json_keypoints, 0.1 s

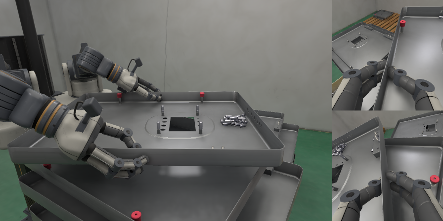R 792 -332 996, 65 50 -58, 36 -87 -34, 0, tips 0 -7 144, 12 4 145, -12 10 147. L 606 18 1002, 60 56 -57, 62 -78 -11, 0, tips 0 7 144, 12 -7 146, -12 -7 146. Camera 1037 -619 1219, -50 80 -33, 85 52 -6
{"right": {"points": [713.7, -391.7, 1065.4, 788.0, -323.3, 999.8, 795.2, -340.7, 993.0], "thumb": [0.0, -7.3, 144.2], "index": [11.5, 3.5, 144.6], "middle": [-11.5, 10.2, 147.4]}, "left": {"points": [533.9, -49.2, 1071.0, 612.1, 10.0, 1001.2, 599.8, 25.6, 1003.5], "thumb": [0.0, 7.0, 144.3], "index": [11.5, -6.6, 145.9], "middle": [-11.5, -6.9, 146.1]}}

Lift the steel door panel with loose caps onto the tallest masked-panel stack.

{"right": {"points": [713.8, -410.9, 1058.9, 787.4, -341.2, 993.8, 795.0, -358.5, 987.1], "thumb": [0.0, 18.5, 127.7], "index": [11.5, -14.6, 134.5], "middle": [-11.5, -15.2, 134.1]}, "left": {"points": [529.5, -71.6, 1063.0, 606.7, -10.5, 993.7, 593.9, 5.2, 996.2], "thumb": [0.0, -19.1, 126.8], "index": [11.5, 14.3, 134.0], "middle": [-11.5, 15.1, 134.0]}}
